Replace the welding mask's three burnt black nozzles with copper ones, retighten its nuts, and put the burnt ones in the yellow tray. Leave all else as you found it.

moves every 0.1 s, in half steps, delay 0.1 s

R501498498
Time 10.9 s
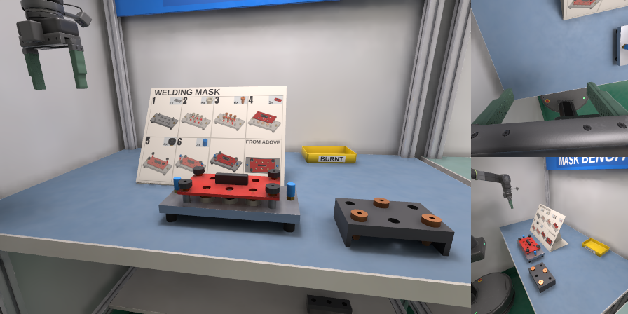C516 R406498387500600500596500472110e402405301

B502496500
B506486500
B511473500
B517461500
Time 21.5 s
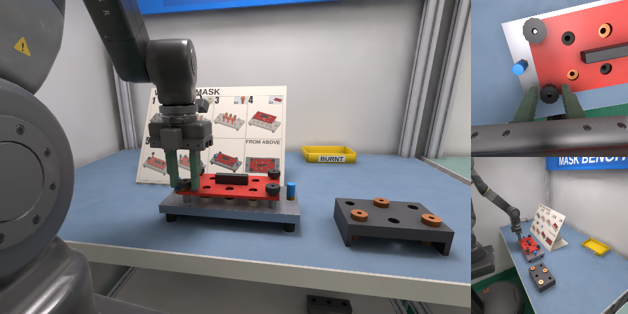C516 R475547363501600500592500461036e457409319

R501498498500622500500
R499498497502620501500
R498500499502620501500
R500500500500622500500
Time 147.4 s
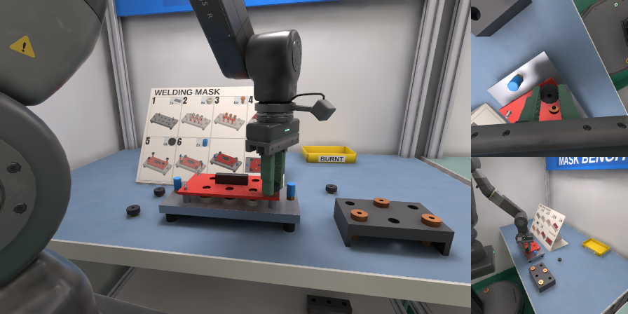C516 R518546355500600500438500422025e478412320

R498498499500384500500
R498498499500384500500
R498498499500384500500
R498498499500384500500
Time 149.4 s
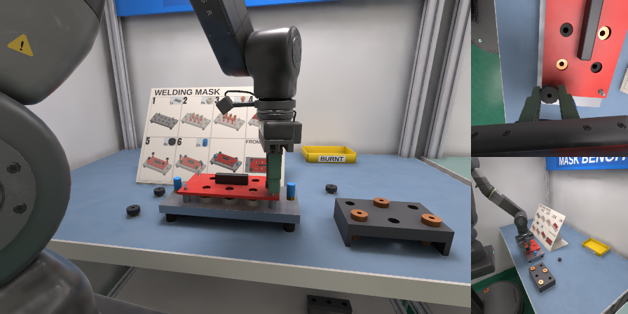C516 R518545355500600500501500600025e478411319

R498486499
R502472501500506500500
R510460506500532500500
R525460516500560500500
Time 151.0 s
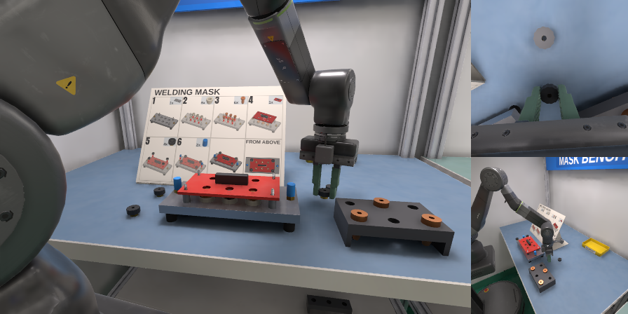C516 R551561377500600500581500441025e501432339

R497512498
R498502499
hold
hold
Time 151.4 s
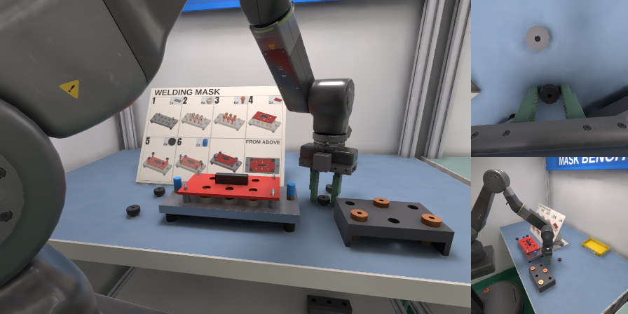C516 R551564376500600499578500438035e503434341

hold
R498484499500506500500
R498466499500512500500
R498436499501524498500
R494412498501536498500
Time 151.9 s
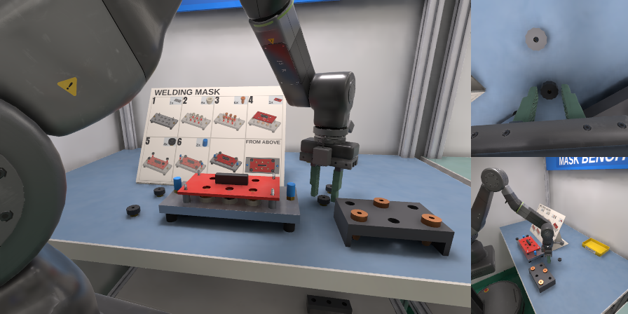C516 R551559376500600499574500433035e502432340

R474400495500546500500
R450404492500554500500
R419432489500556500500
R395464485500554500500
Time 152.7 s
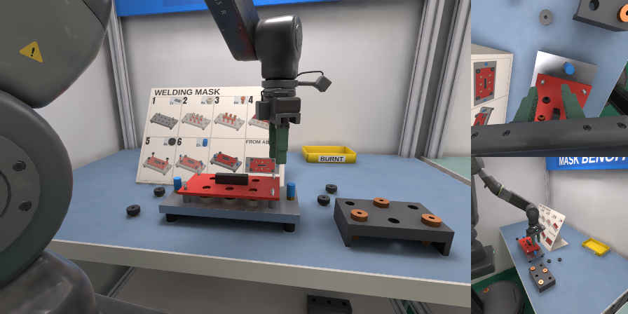C516 R520537372500600499511499401035e478414324

R403502485502538501500
R422506488500530500500
R448508493499520502500
R470510495501512503500
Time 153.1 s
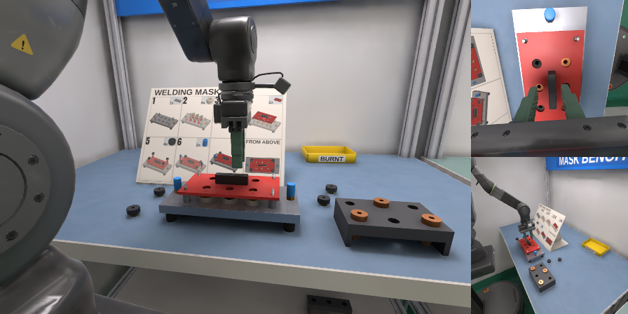C516 R501538370501600500485500401035e468410319

hold
R497502498
hold
hold
R498508499
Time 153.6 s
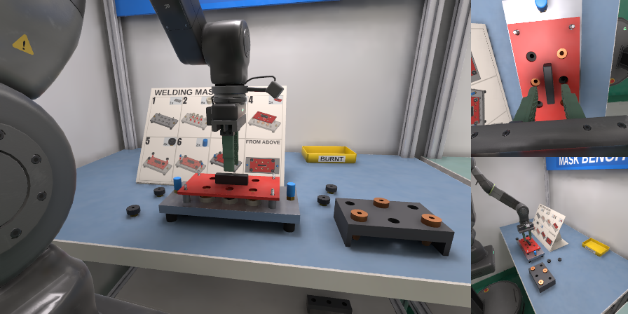C516 R499539369500600500482500402035e467410319

R498518499
R500528500
R500532500
R501528498
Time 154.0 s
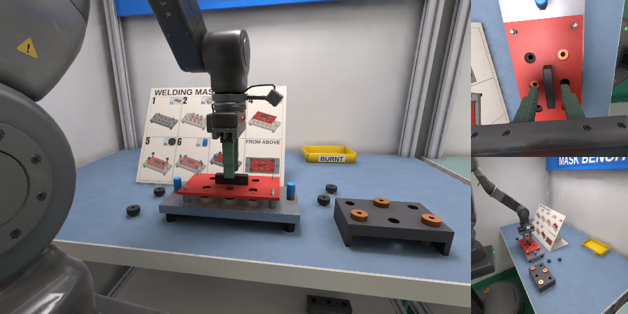C516 R499543370500600500482500402035e468411322

R499518497
R499508497
hold
hold
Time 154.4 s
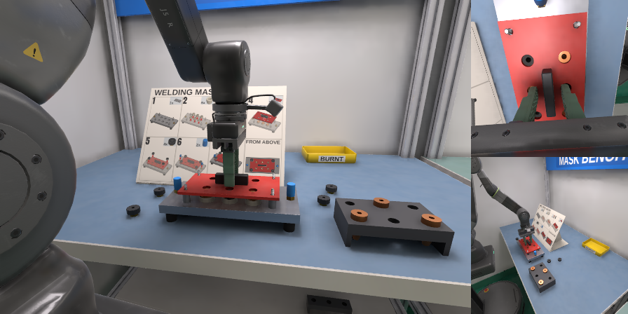C516 R499547369500600500482500402035e469413325

R498498499500500500465
hold
hold
hold
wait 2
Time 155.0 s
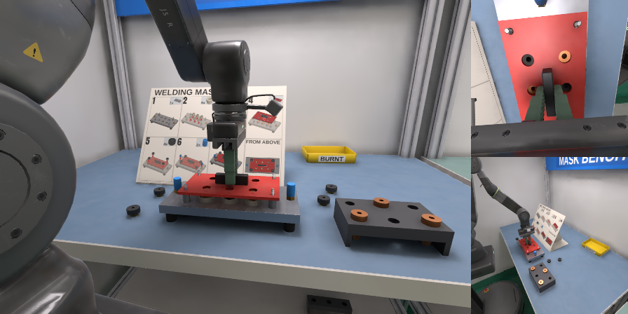C516 R499547370500600500482500402014e469413325

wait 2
R501488498
R501474498
R498464499
R503458499
R528458501
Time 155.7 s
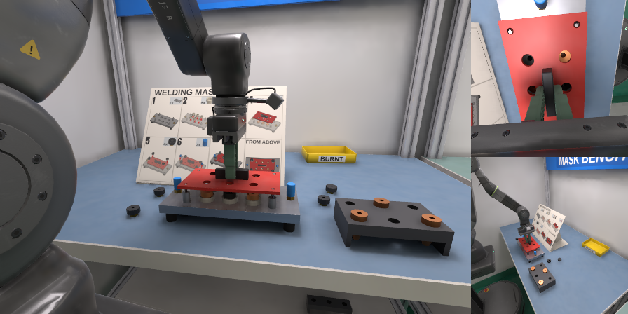C516 R499544369500600500482500402014e468411322

R557462504
R590478508
R614492511
R626500512
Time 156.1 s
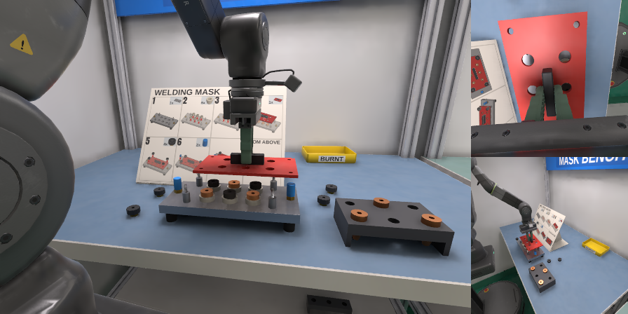C516 R507536370499600500482500402014e471410319

R627502510
R626502512
R626500512
R624500511
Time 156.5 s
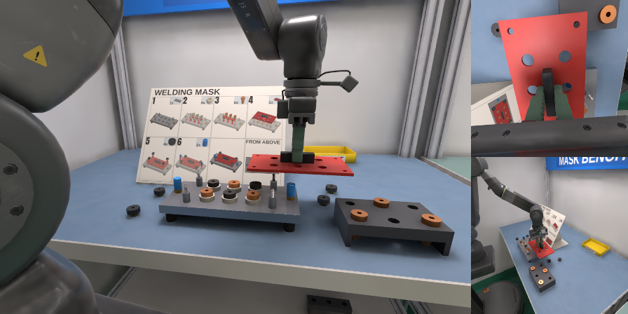C516 R537537373499600500482500402014e486417326

R624500511
R624500511
R624500511
R624500511
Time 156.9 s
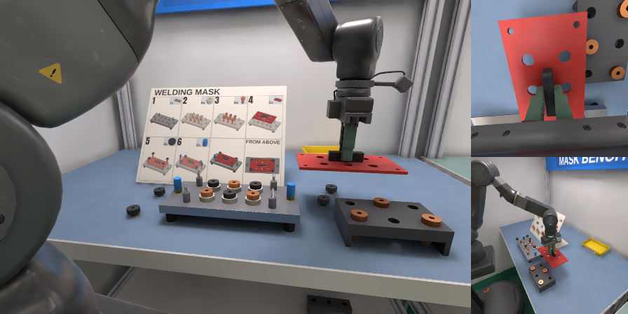C516 R564537376499600500482500402014e502427331

R623502512
R620508513
R612522510
R579556506
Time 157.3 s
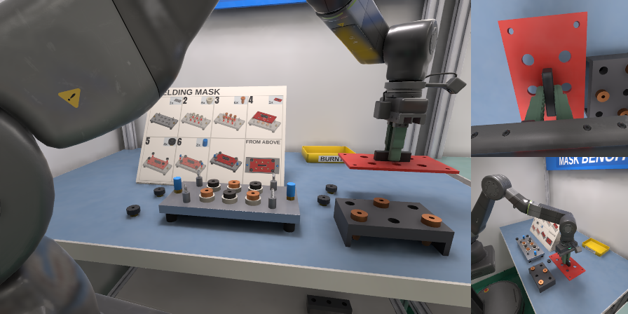C516 R590539379499600500482500402014e518441336

R543586504
R515588503
R502570501
R494546498
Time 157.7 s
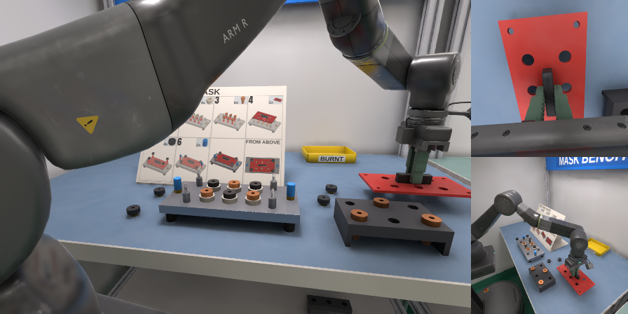C516 R603555380499600500482500402014e529457340

R494528498501500498521
R497510501
hold
hold
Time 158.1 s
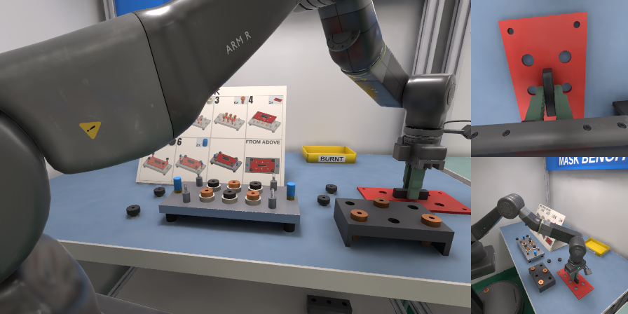C516 R603562380500600500482500402014e530460341

hold
hold
R497498498
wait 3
R498482499500494500500
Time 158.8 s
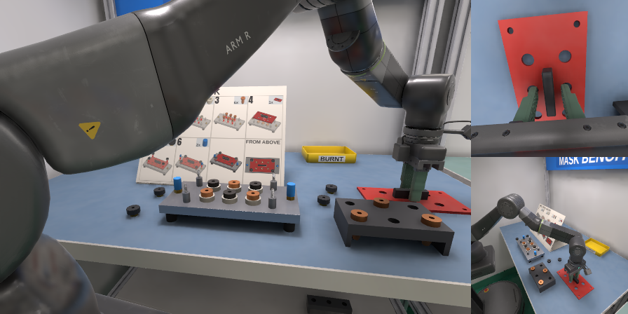C516 R603562380500600500482500402035e530460341

R497460498500484500500
R491426499500470500500
R479404499500456500500
R446408496500444500500
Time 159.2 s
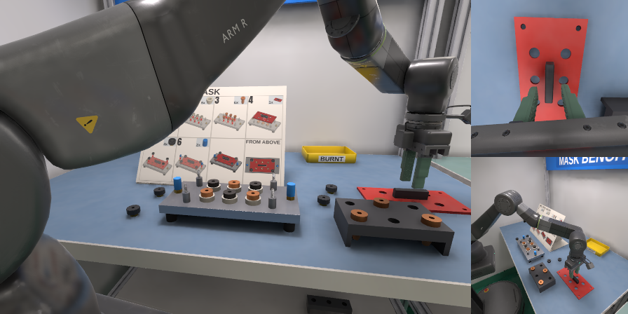C516 R602554380500600500494500400035e528456340

R410428492500438500500
R387458491498440499500
R375484491498446499500
R371498490499450502500
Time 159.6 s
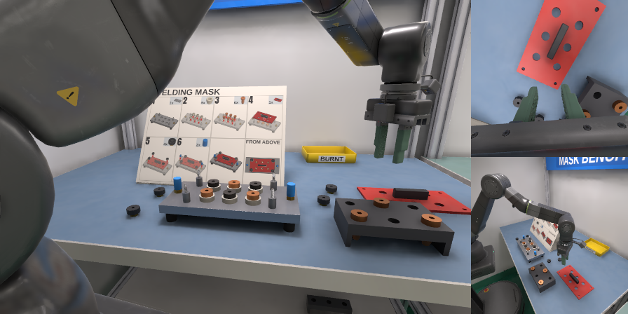C516 R582539379501600500541500409035e515438336

R372498489499450502500
R372498489500450500500
R371498490500450500500
R371498490499450502500
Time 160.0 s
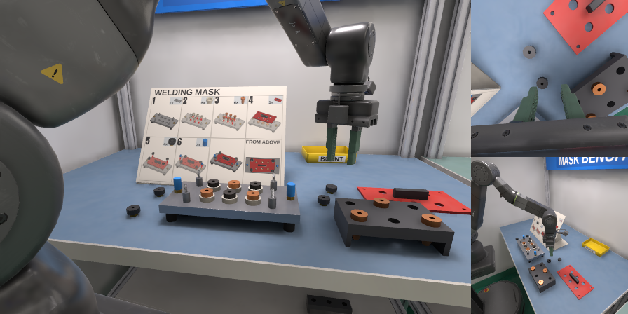C516 R555539377501600500571500430035e499425332

R371498490499450502500
R372498492499450502500
R375500491500452500500
R389504491502458501500
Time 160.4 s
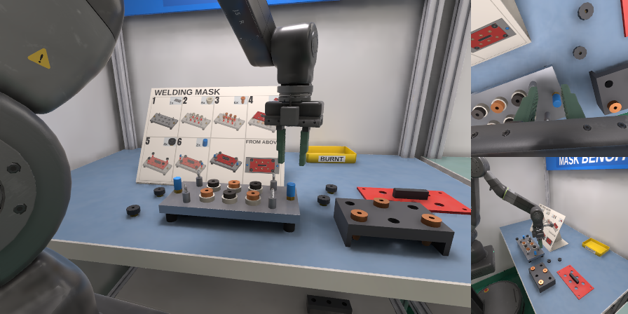C516 R531539375501600500590499457035e483417328

R411510490501464503500
R447518494499478502500
R475520498500490500500
R491514499
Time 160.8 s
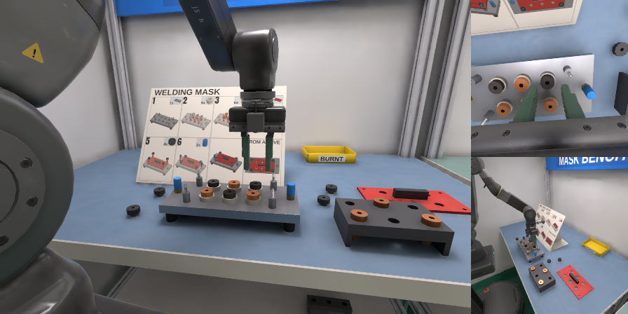C516 R512542374501600500598499482035e474414326

hold
hold
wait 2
R499508497
R499518497
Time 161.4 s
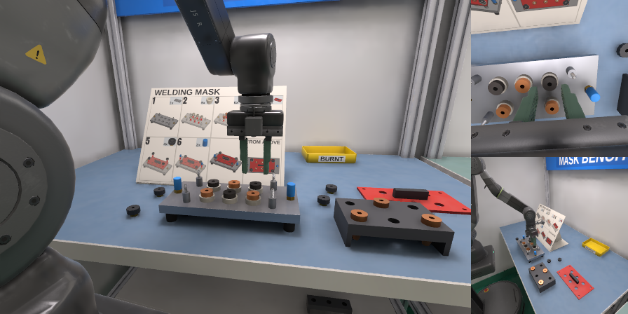C516 R512544374500600500598500482035e474414327

R498528499
R500532500
R500528500
R500518500
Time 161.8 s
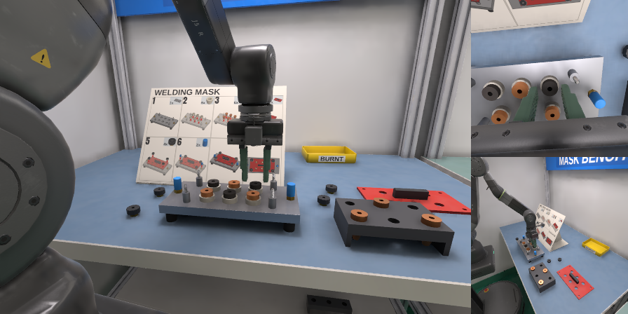C516 R512548374500600500598500482035e476416331

R499508497
hold
R498498499
R498498499500500500465
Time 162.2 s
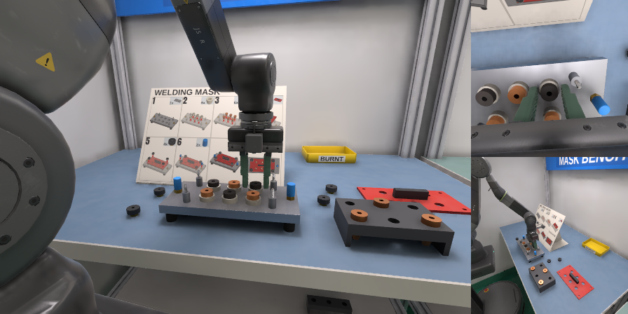C516 R512552374500600500598500482035e477418333

hold
hold
hold
hold
hold
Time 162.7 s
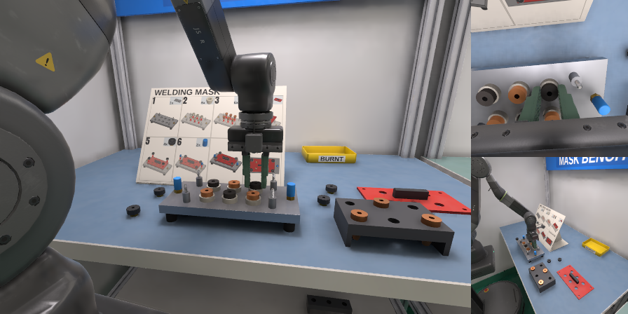C516 R512552374500600500598500482025e477418333

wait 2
R498486499
R498468499
R499444497
R502426497
R521418490
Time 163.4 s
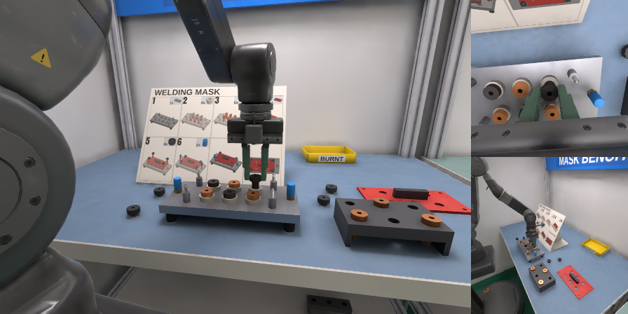C516 R512545374500600500598500482025e475415328

R544424480
R575452468
R597482460
R609498456
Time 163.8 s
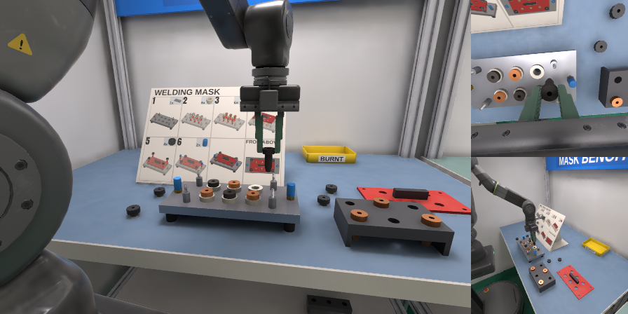C516 R521531370500600500598500482025e475411318

R609500456
R606504457
R598512458
R575528468
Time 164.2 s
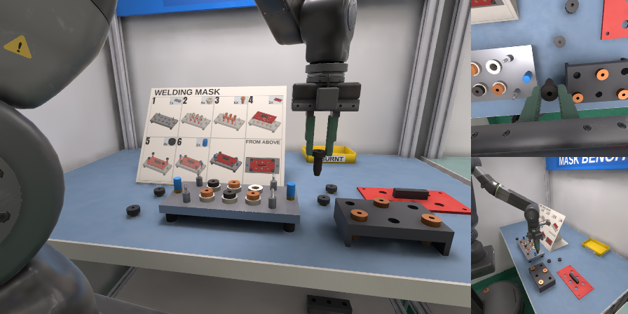C516 R544531361500600500598500482025e487414318

R549542479
R524542489
R508528495
R498512499
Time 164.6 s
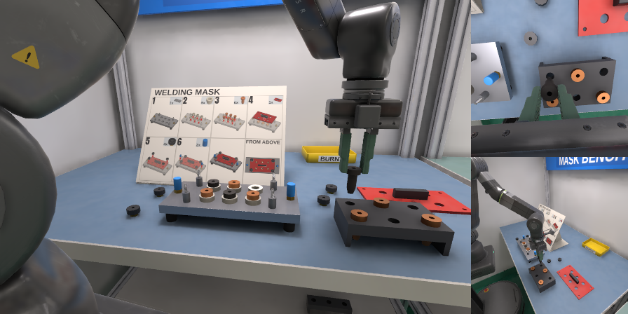C516 R556539356500600500598500482025e496418321

hold
hold
R497498498
R497500498
R498512499
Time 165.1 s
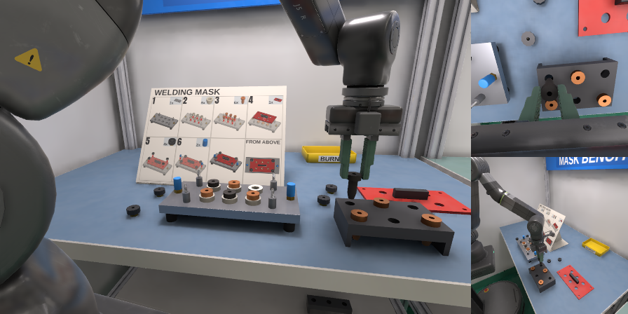C516 R556541356500600500598500482025e497419322

R498528499
R498542499
R497546498
R497540498
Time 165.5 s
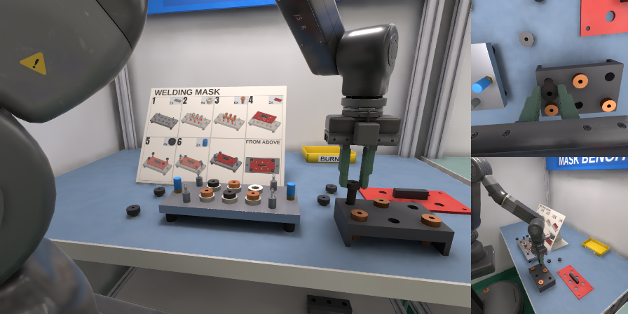C516 R556545356500600500598500482025e500421324

R498530499500500500510
R497516501
hold
hold
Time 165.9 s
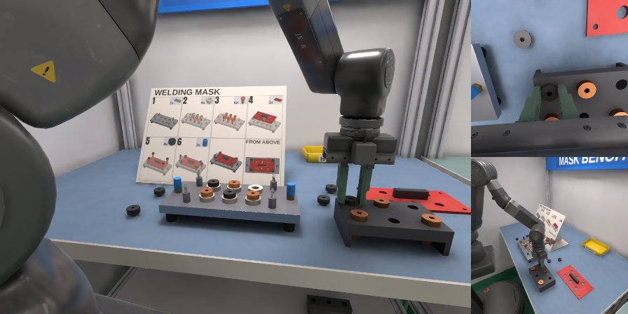C516 R556553356500600500598500482026e503425327

hold
hold
R498482496
R497468491
R492464461
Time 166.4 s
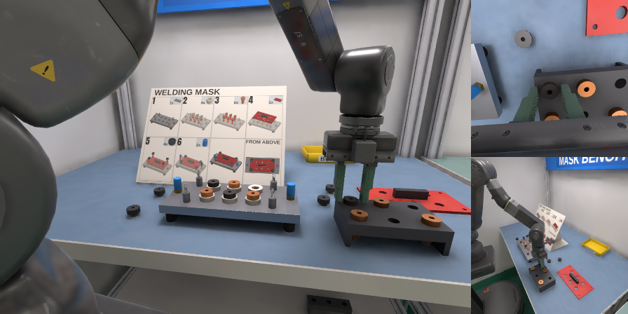C516 R556551356500600500598500482035e502424326

R487472435
R487496432
R488522452
R493532474
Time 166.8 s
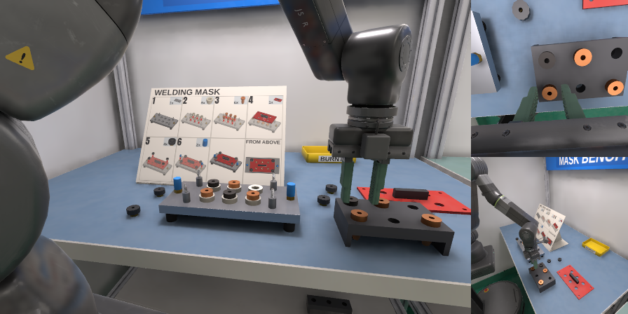C516 R554548344500600500598500482035e499419319

R497528491
R498514499
hold
hold
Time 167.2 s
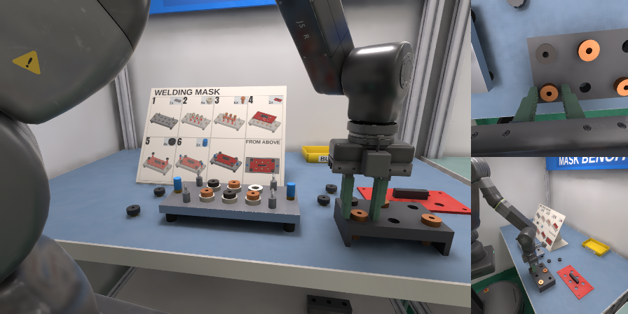C516 R554553342500600500598500482035e502421320

R498500499500500500465
hold
hold
hold
hold
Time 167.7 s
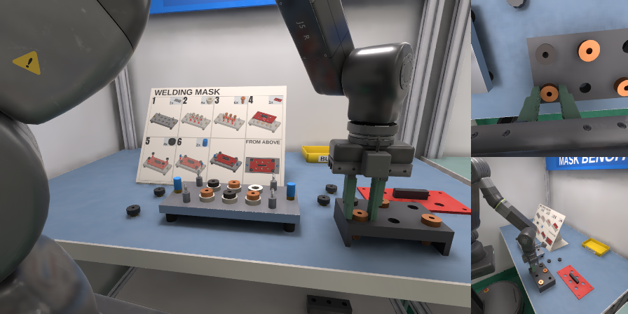C516 R554553342500600500598500482025e502421320

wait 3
R498482499
R498462499
R497438498
R494420501
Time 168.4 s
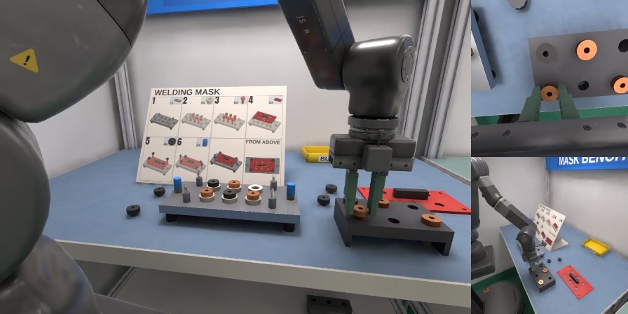C516 R554551342500600500598500482025e500419319

R476414515
R453420532
R426448552
R409480567
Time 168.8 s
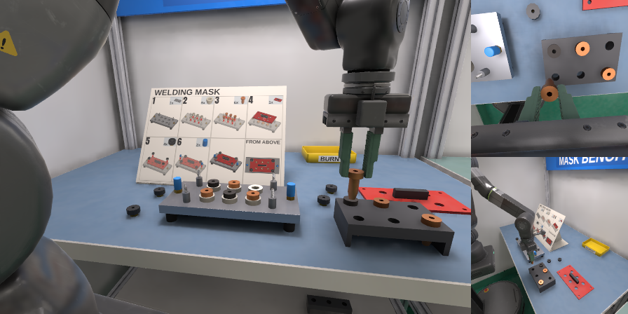C516 R549533346500600500598500482025e489412312

R400496574
R400500574
R399500573
R403504569
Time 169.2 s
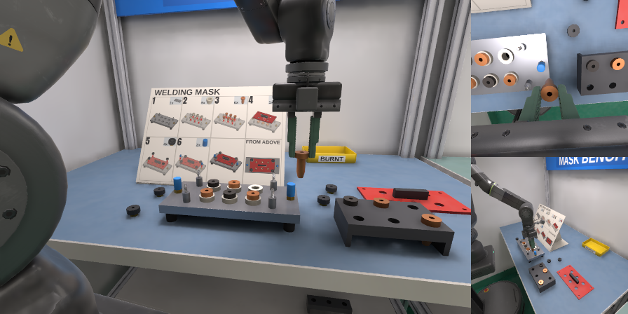C516 R529531361500600499598499482025e478410315

R422520555
R446538539
R472538522
R488530507
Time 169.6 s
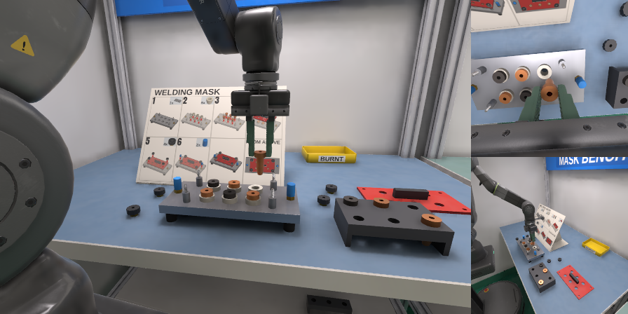C516 R513535373500600499598500482025e473411321

R498514499
R499504497
hold
hold
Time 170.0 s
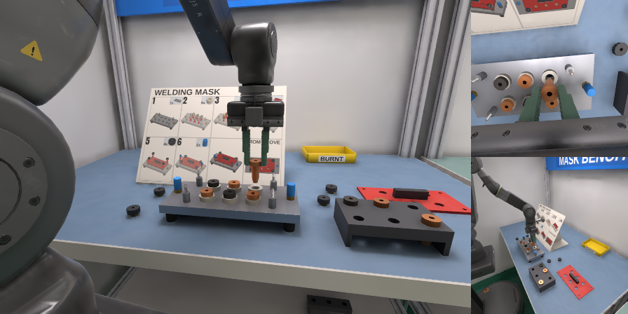C516 R512539374500600500598500482025e473413324

R500510500
R500522500
R499530497
R499532497
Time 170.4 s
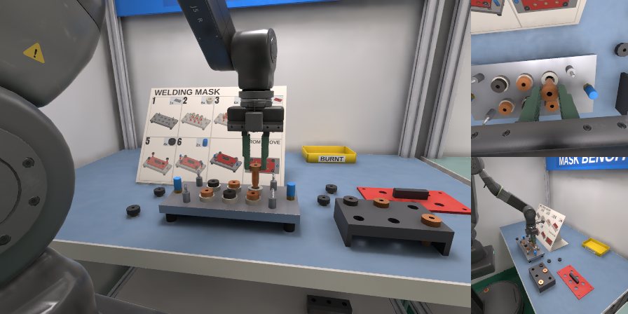C516 R512541374500600499598500482025e474414326

R499534497
R498534499
R498530499
R499522497501500498510
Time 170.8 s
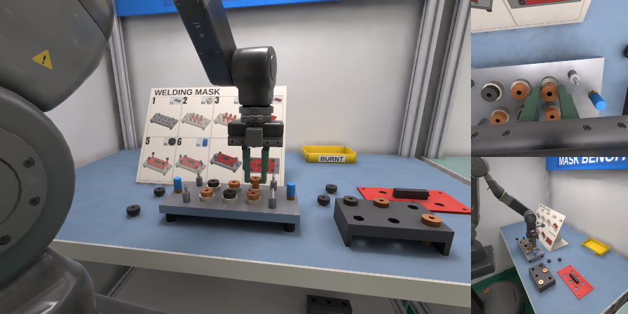C516 R512550374500600499598500482025e476416331

R499512497
hold
hold
hold
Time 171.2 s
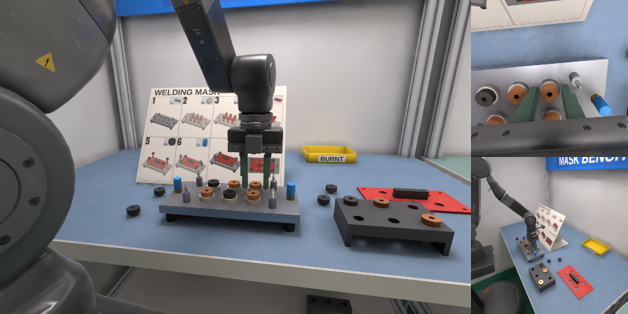C516 R512552374500600500598500482035e477418333

hold
R498486499
R495474497
R478464483
R458464466
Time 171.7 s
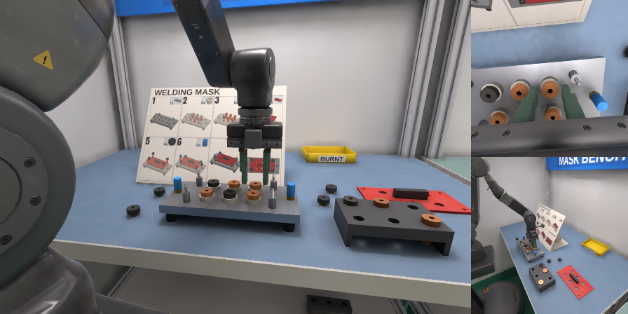C516 R511549373500600500598500482035e476417331

R444476457
R441496455
R453518465
R474532478
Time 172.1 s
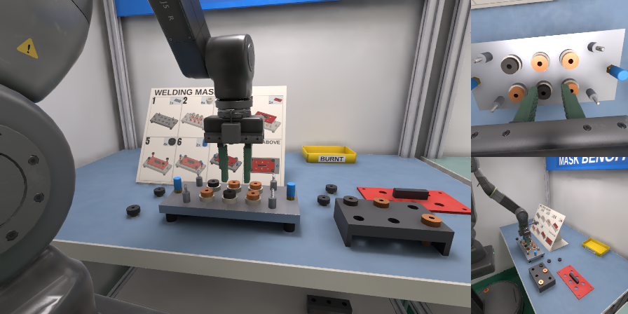C516 R500546365501600500598499482035e469411322

R489532491
R498522496
R498512499
hold
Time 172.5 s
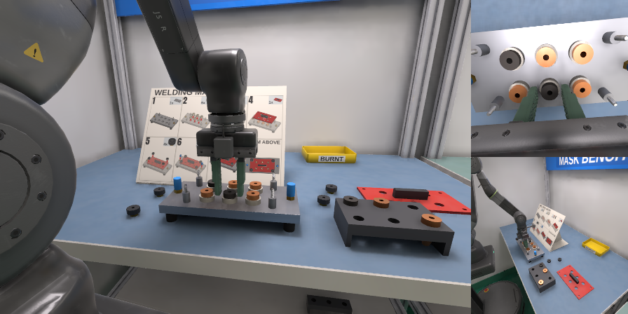C516 R498551363501600500598499482035e469413326

hold
R501498498502500501465
hold
R498498499500500500500
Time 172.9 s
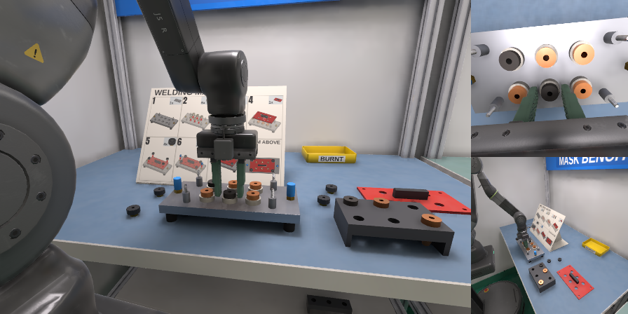C516 R498552363500600500598500482035e469413326

R498498499
hold
hold
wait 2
R498482499
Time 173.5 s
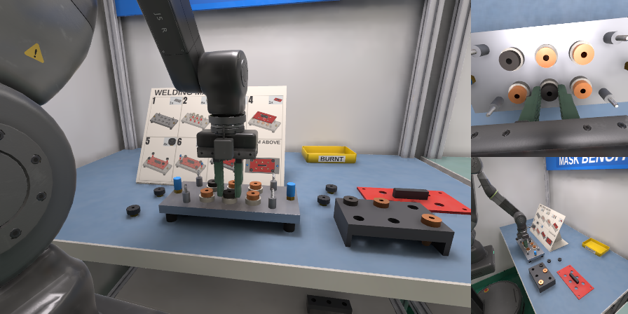C516 R498552363500600500598500482025e469413326

R498460499
R499432497
R507416497
R539420484
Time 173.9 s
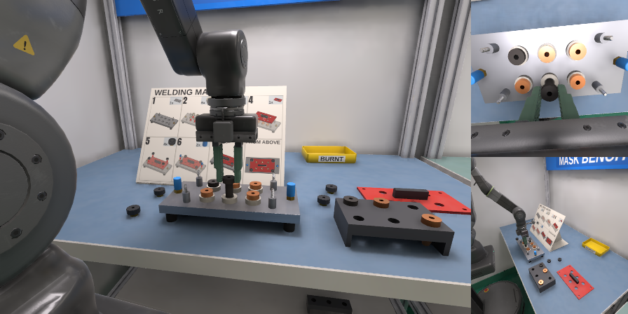C516 R497544363500600500598500482025e467410319

R573438471
R604466460
R619488455
R625500454
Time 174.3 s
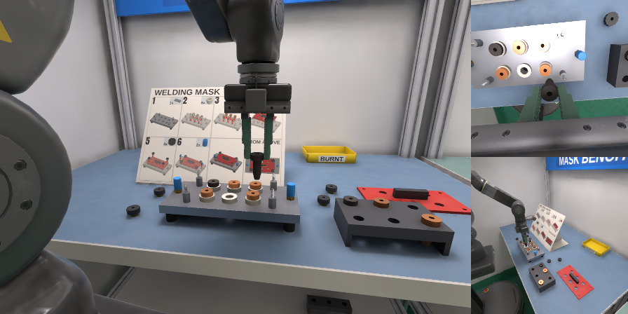C516 R514530357500600501598501482025e469406308

R625500454
R623502453
R619508453
R599526461
